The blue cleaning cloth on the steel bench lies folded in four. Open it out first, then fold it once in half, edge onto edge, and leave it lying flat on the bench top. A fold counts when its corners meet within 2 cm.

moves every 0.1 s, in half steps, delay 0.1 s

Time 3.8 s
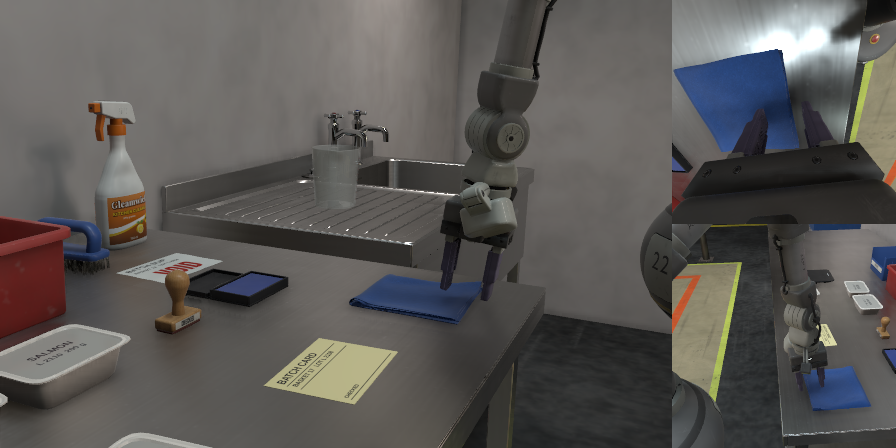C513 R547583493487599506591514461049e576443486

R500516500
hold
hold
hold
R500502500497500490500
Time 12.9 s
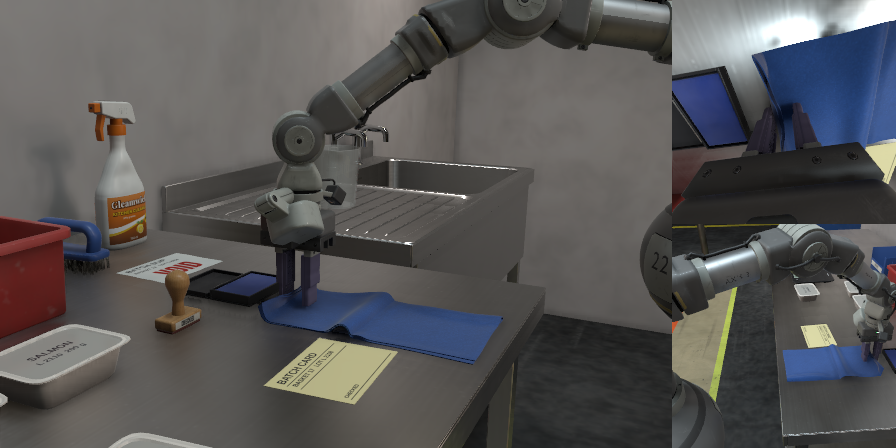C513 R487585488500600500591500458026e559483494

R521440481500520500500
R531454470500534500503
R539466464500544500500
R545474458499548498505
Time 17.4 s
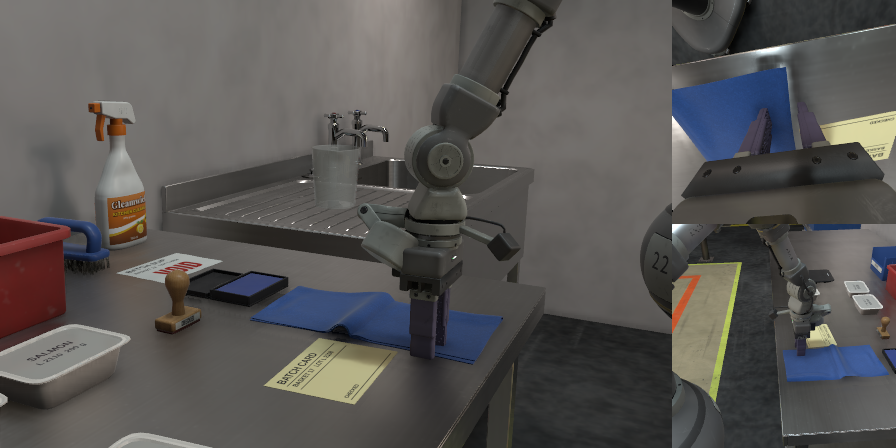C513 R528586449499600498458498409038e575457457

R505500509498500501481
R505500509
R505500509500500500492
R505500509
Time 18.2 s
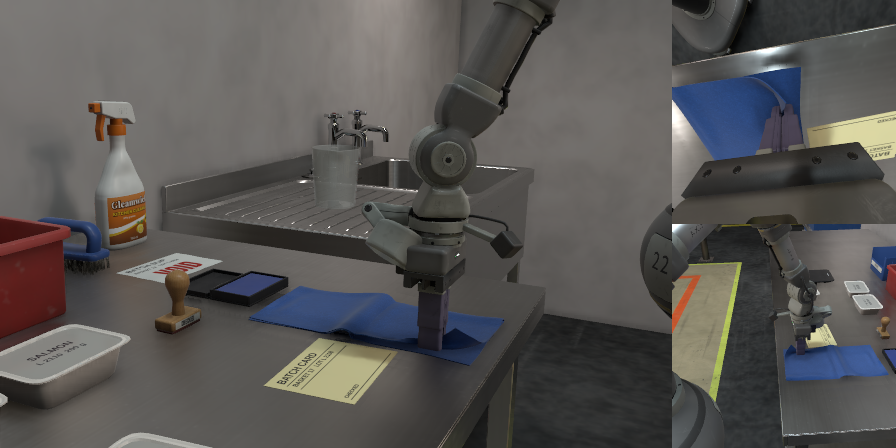C513 R530586452499600498458498409004e574456459

hold
R501500502500500500495
hold
hold
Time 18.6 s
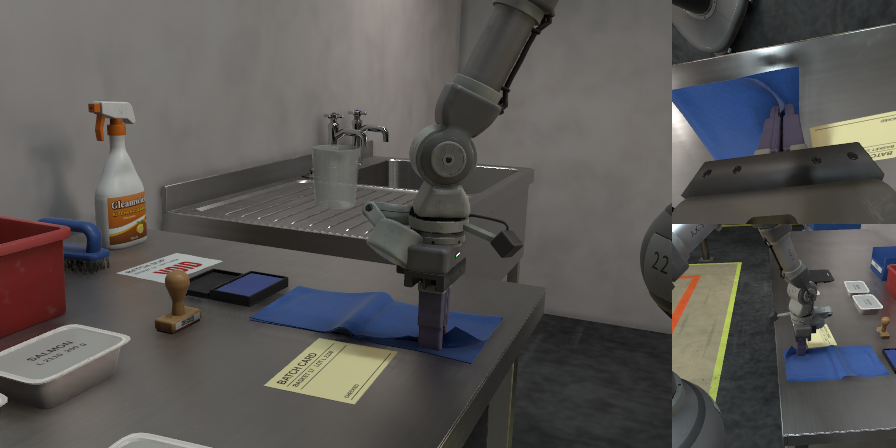C513 R530587452499600498458498409007e574456460

hold
hold
hold
hold
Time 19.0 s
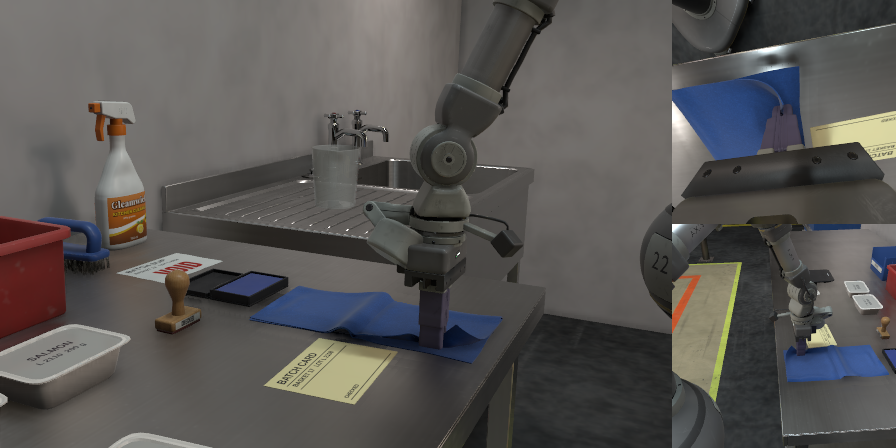C513 R530587453499600498458498409002e574455460

hold
R508486514502500499500
R515470530503500498500
R520456544503500498500
R521452545
R517464534
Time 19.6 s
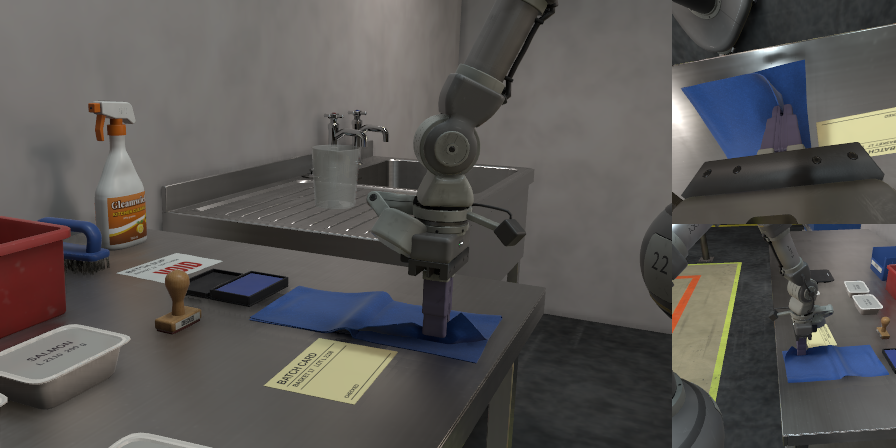C513 R532583456499600499458499409002e576452461

R509478520
hold
R501496502
R501498502
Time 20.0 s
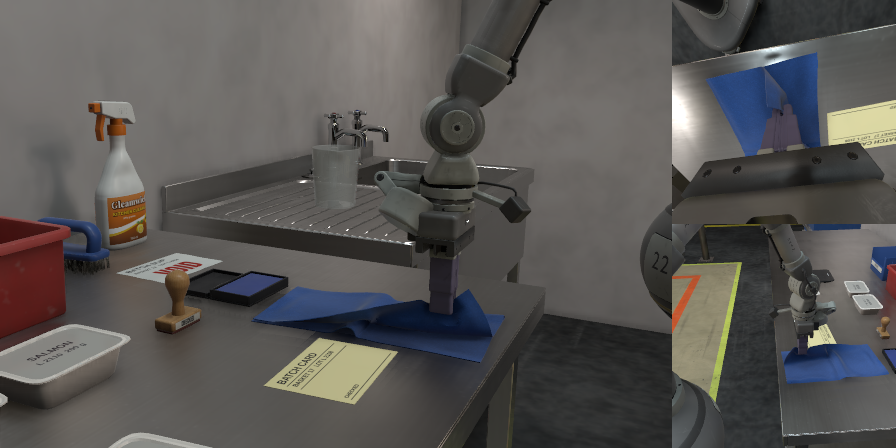C513 R534578461500600500458500409002e578447464

hold
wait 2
R513476527
R527452556
R541436583
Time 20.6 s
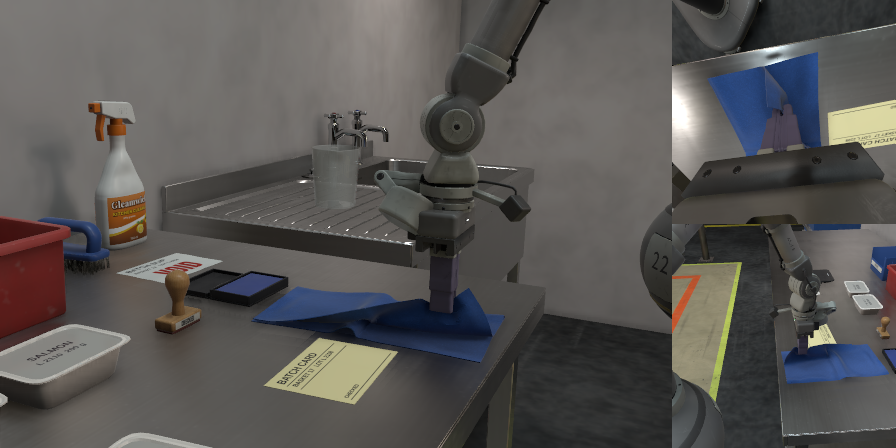C513 R534577462500600500458500409002e578446465

R545438594
R547452598
R547468602
R551490605
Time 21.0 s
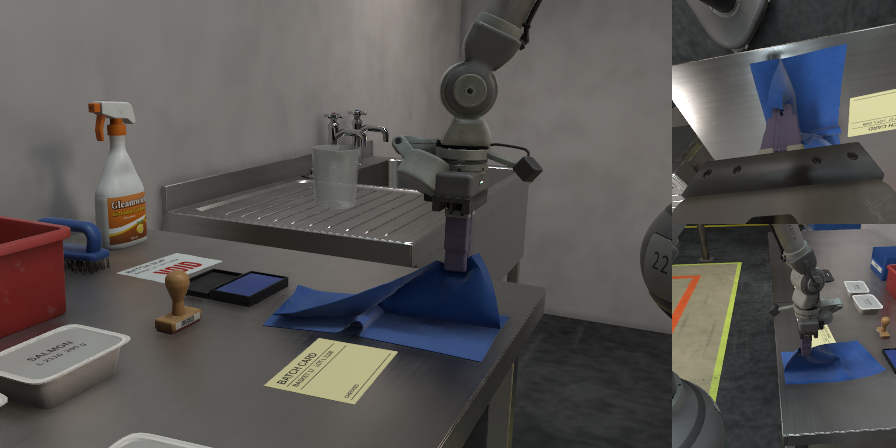C513 R541567476499600500458499409002e584436475

R551510605
R548532599
R546548596
R544560592
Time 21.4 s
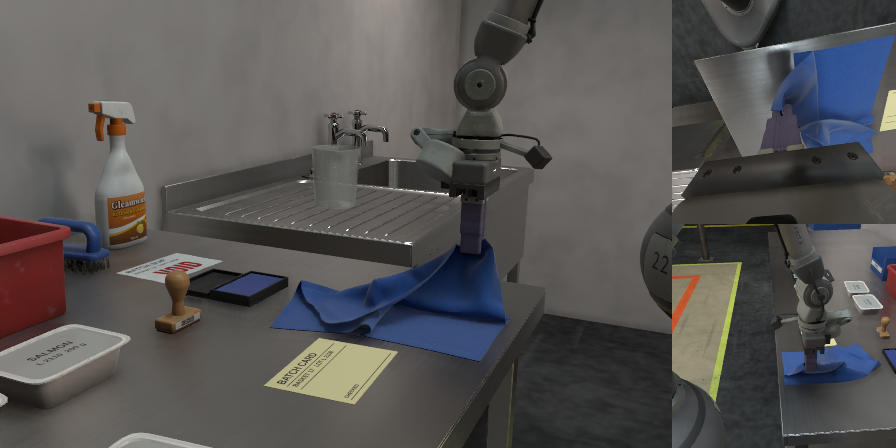C513 R549568494500600500458499409002e585433487

R541564583
R529550559
R517530534
hold
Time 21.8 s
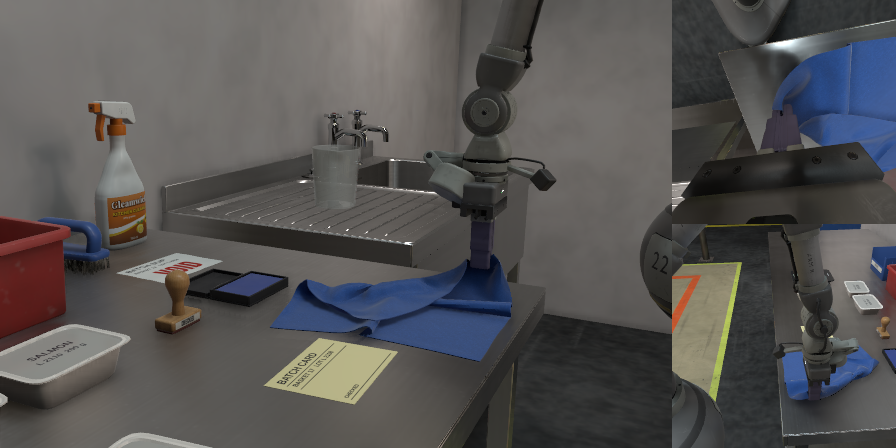C513 R556578508500600500458500409002e580439500

hold
hold
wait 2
R509514508
R517526518
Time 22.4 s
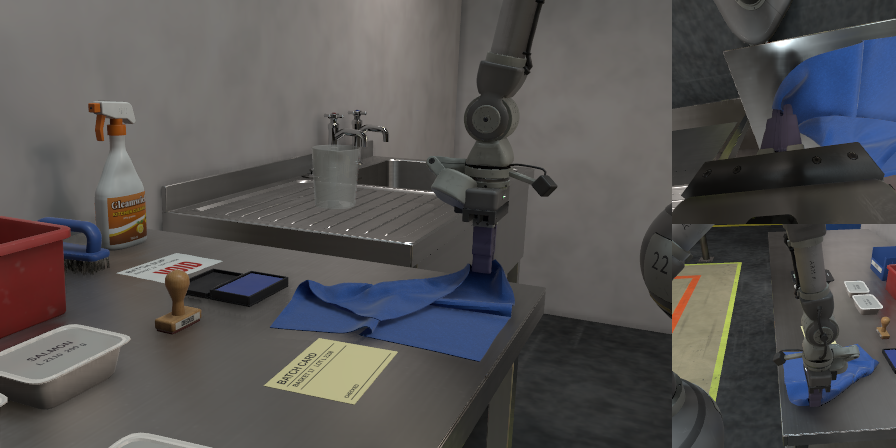C513 R556579510500600500458500409002e579440502

R522536522
R518532520
R511522512
hold
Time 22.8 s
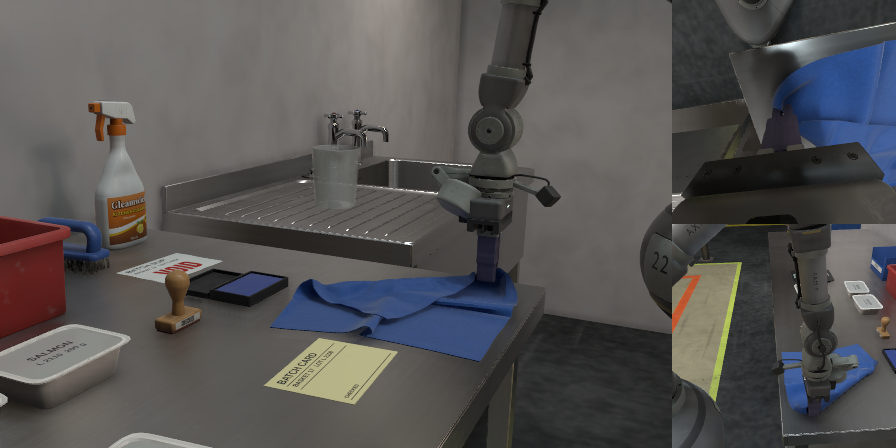C513 R559584513500600500458500409002e577443506

R501504502
hold
hold
hold
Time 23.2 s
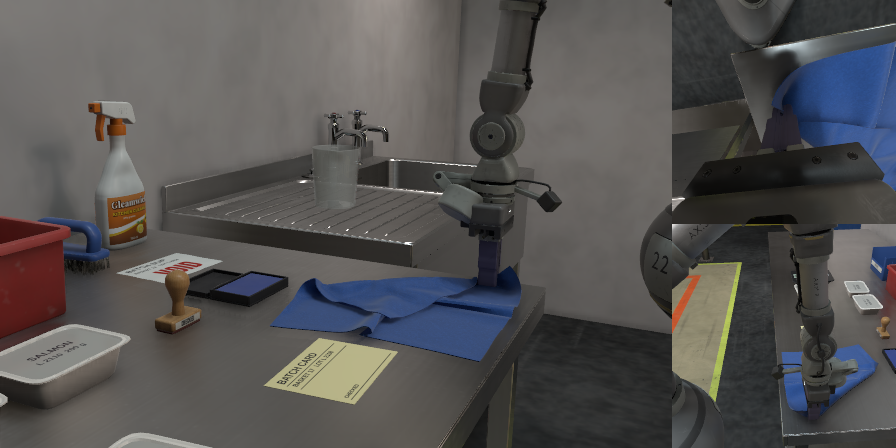C513 R560586513500600500458500409002e577444507

R502498499500500500524
hold
hold
R500500500
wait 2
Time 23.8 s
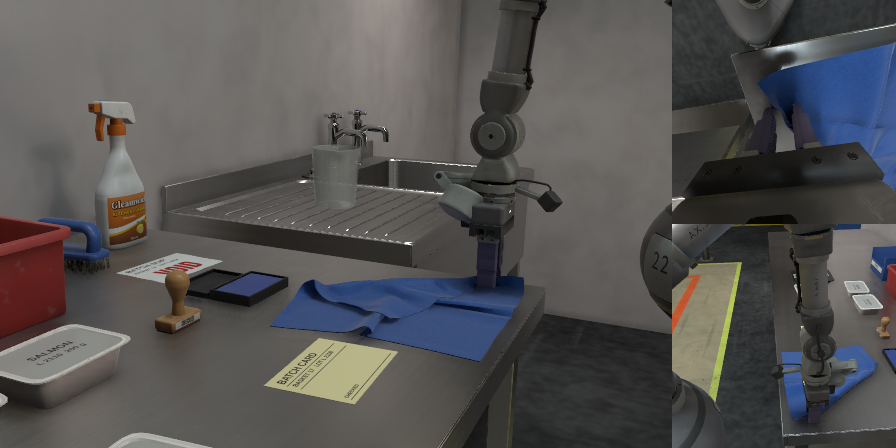C513 R560586513500600500458500409026e577444507

R499486498
R496460498
R490442490500494500500
R480438481500480500503
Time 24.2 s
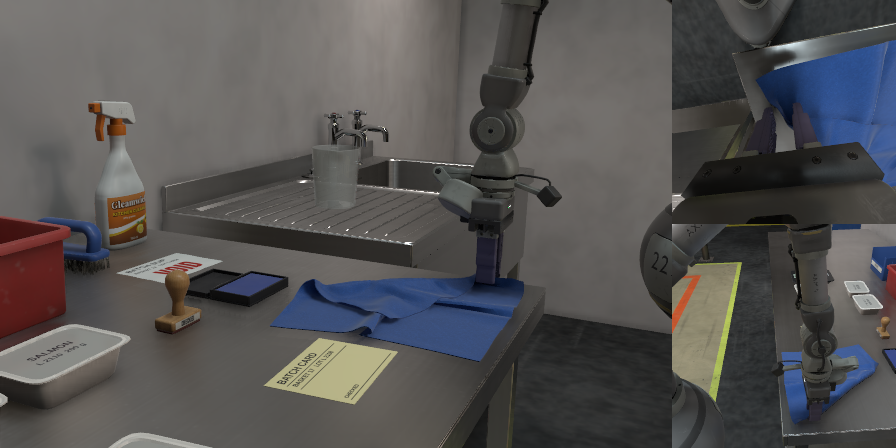C513 R559582513500600500458500409026e578443507

R470450471500468500505
R460460463500460500500
R456470459500456500507
R452474456500454500500
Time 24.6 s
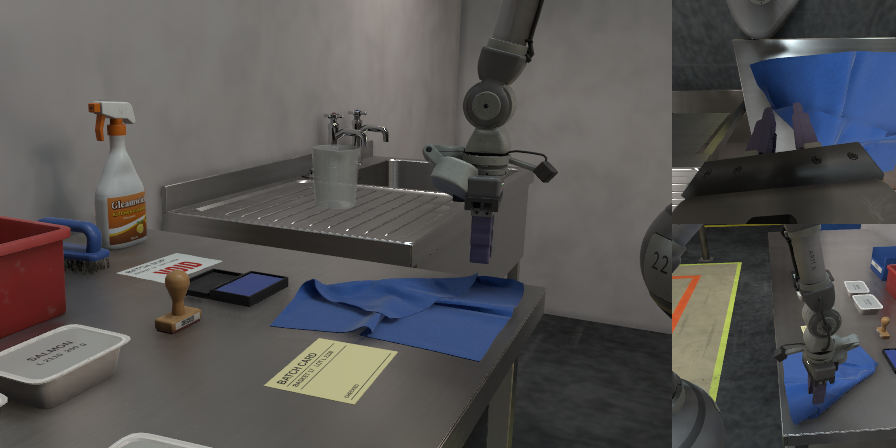C513 R554574508500600500475500403026e582436501

R451478454500454500510
R451482454500454500500
R451486454500454500503
R451490454500454500500
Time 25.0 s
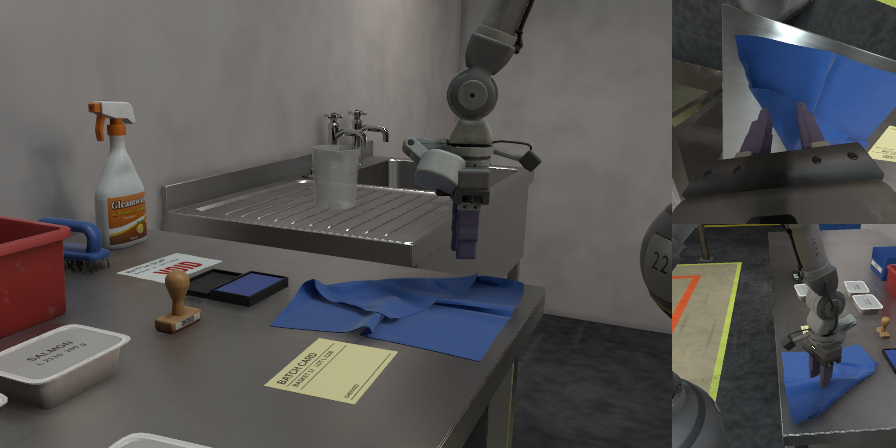C513 R546570500500600500502500400039e583435496

R451494454500454500500
R453498453500454500500
R451500454500454500505
R451504454500454500500e480522481
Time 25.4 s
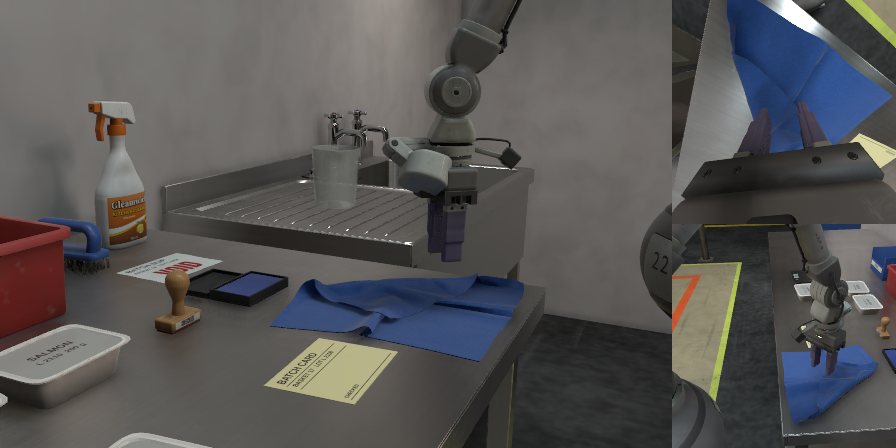C513 R538569493500600500529500404044e581437493

R451508454498454501503e478526482
R451512454498454501500e477530483
R454516455498454501500e475532489
R451516454500454500500e473534490
